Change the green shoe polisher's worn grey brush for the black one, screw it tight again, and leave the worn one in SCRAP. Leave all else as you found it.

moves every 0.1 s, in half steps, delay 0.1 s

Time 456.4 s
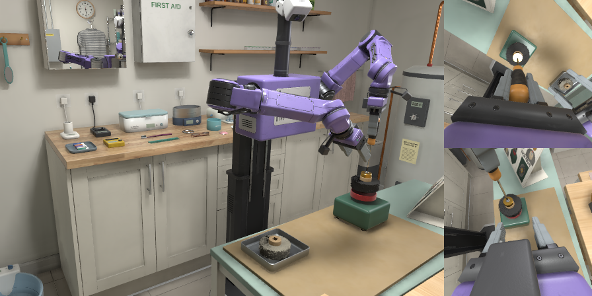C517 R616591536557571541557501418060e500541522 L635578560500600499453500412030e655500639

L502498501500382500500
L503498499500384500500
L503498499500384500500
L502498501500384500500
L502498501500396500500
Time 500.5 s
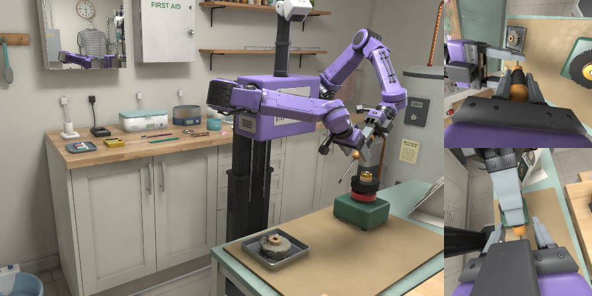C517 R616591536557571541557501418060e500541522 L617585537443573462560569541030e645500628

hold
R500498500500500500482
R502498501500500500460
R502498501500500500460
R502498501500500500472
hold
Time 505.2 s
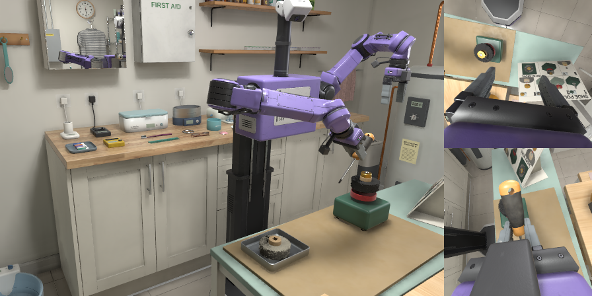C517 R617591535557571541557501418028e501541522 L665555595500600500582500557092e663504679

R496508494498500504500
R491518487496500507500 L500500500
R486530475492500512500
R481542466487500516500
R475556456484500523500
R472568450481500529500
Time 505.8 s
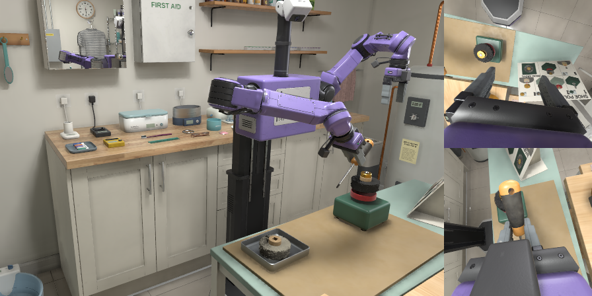C517 R615595532554575538557501418028e501540521 L665555595500600500582500557092e663504679

R468574444479500532500
R464578442477500533500
R464578439477500533500e535494497
R464578439477500533500e538500497
R463578441477500533500
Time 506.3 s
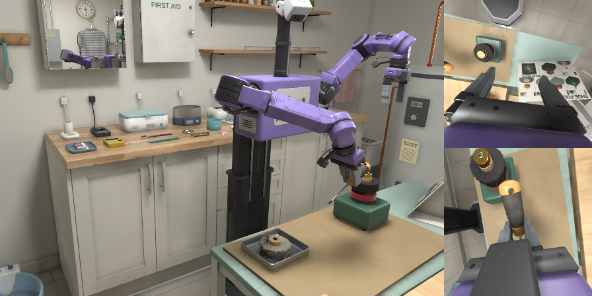C517 R608611520534590526557501418028e507538521 L665555595500600500582500557092e663504679

R464578439477500533500
R465576440477500533500
R465576440477500533500
R468576444477500533500
R468578448478500531500e558516500
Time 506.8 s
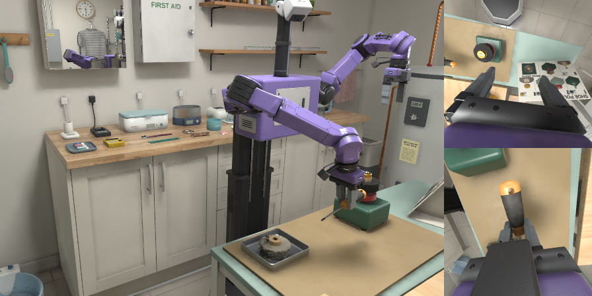C517 R602625510515598513557502418028e516539521 L665555595500600500582500557092e663504679

R474582458481500524500e547526499
R479586467487500516500e539538497
R483590476e529546497
R487592482496500504500e524552496
R490584488
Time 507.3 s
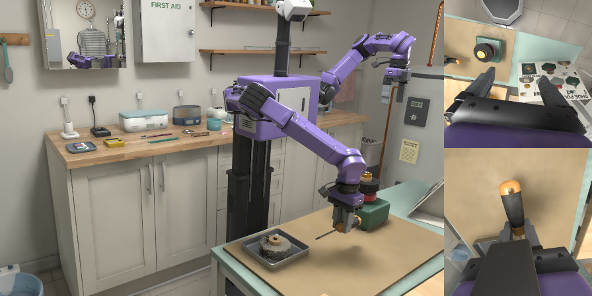C517 R597642501500600502557502418028e525544521 L665555595500600500582500557092e663504679

R494574490
R496560494
R500546496
R501528498
hold
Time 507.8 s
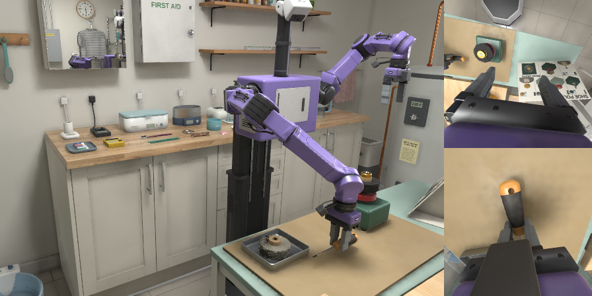C517 R596657499499600501557501418028e529553520 L665555595500600500582500557092e663504679

hold
hold
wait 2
R500502500
R500504500
R500508500
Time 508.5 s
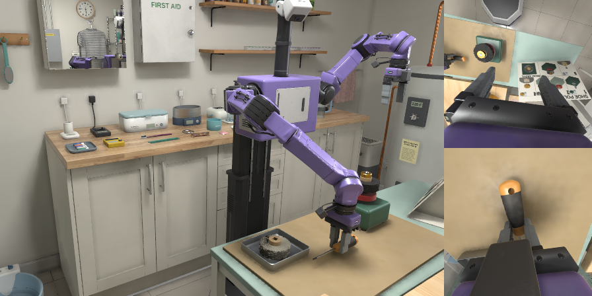C517 R596658499499600500557501418028e530554520 L665555595500600500582500557092e663504679

R499508502
R499508502
R499508502
hold
R500506500
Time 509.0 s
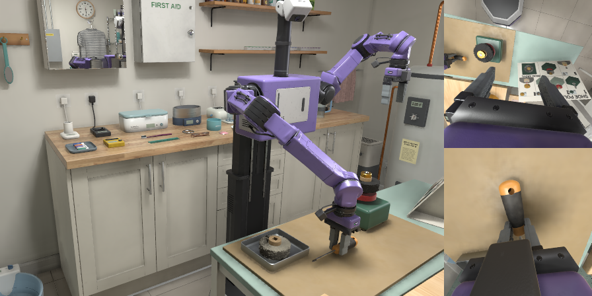C517 R596660499499600501557501418028e530555521 L665555595500600500582500557092e663504679

R500506500
R500508500
R498508499
R498508499
R497508501
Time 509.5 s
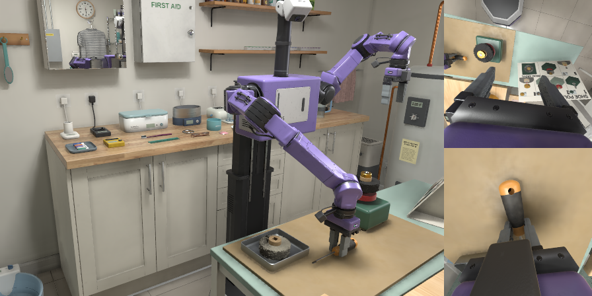C517 R596661499499600500557501418028e531555521 L665555595500600500582500557092e663504679

R499508502
R500500500
hold
hold
hold
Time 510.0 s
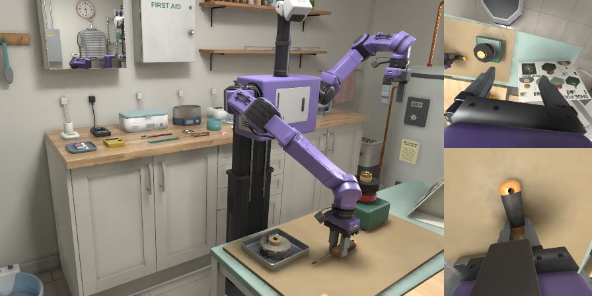C517 R596662499499600501557501418028e531556521 L665555595500600500582500557092e663504679

hold
hold
R499500502500500500527
hold
hold
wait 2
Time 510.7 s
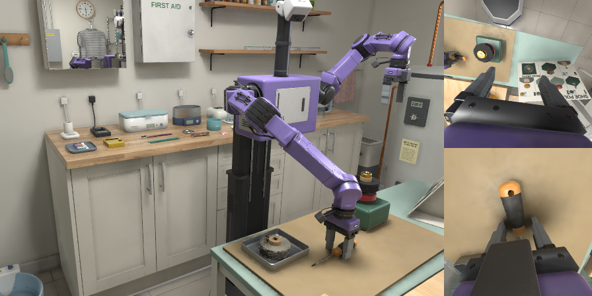C517 R596662499499600501557501418055e531556521 L665555595500600500582500557092e663504679

hold
R500488500
R500476500500500500506
R498458499
R498444499500500500506
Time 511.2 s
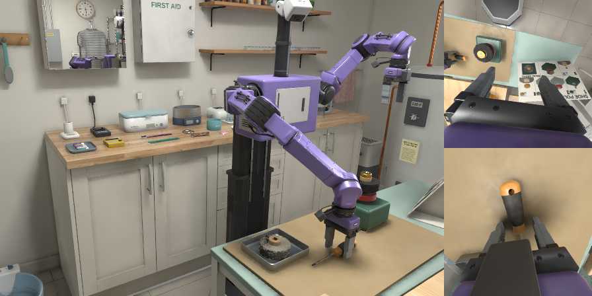C517 R596660499499600501557501418061e530555521 L665555595500600500582500557092e663504679

R498424499
R498408499500500500504e471450499
R495398502
R490396506500500500504
R482398509
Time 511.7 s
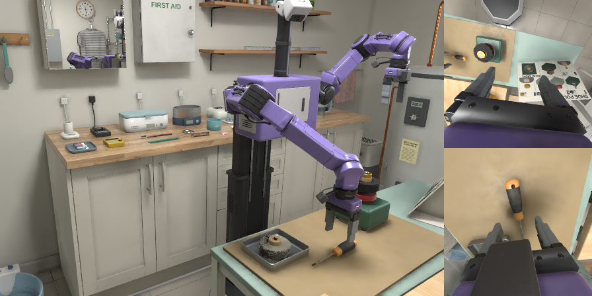C517 R595644499499600500557500418075e526546520 L665555595500600500582500557092e663504679

R477400511502500501503
R472402511e448448510
R468402511502500501503e445452512
R464402513e444454514
R463402515502500501504e442454518
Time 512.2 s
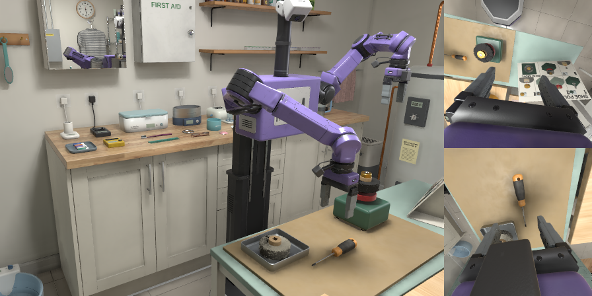C517 R590624501500600500557501418081e516534522 L665555595500600500582500557092e663504679

R464402518e445456520
R464402518502500501503e447460520
R465400516e448462523
R466398514499500502503e452464525
R466398514
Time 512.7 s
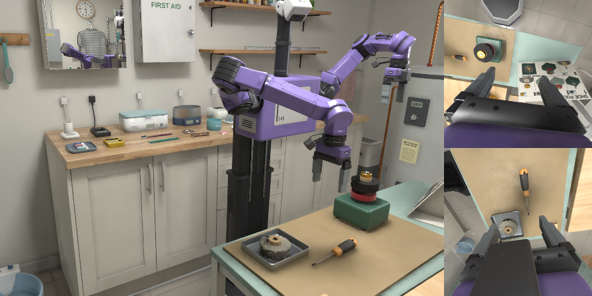C517 R583604504500600501556501417091e505526526 L665555595500600500582500557092e663504679

R468400515
R470408514
R474420512502500501503
R478438509
R481454506
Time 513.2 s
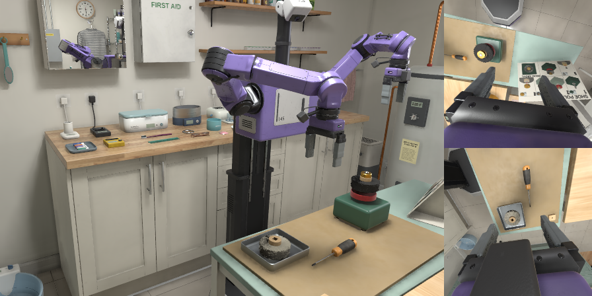C517 R577586507500600500556500417094e497519531 L665555595500600500582500557092e663504679

R487470503
R495484502
hold
hold
hold
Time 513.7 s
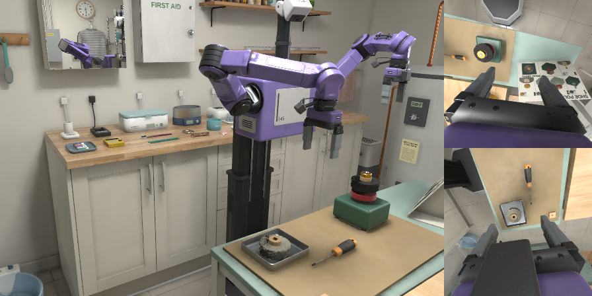C517 R575581507499600501556501417094e494517533 L665555595500600500582500557092e663504679

hold
hold
hold
hold
hold
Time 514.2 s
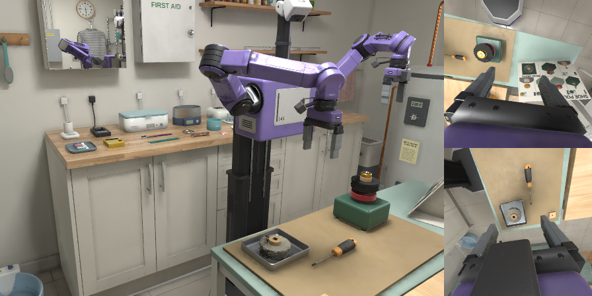C517 R575581507499600501556501417094e494517533 L665555595500600500582500557092e663504679

hold
hold
hold
hold
hold
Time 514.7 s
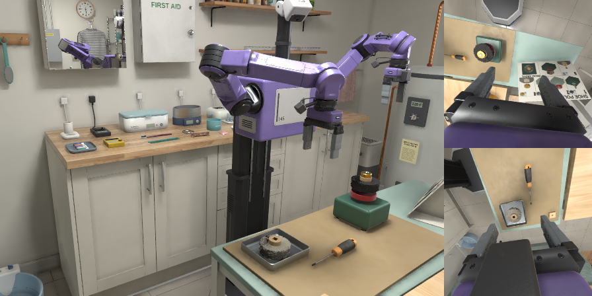C517 R575581507499600501556501417094e494517533 L665555595500600500582500557092e663504679

done
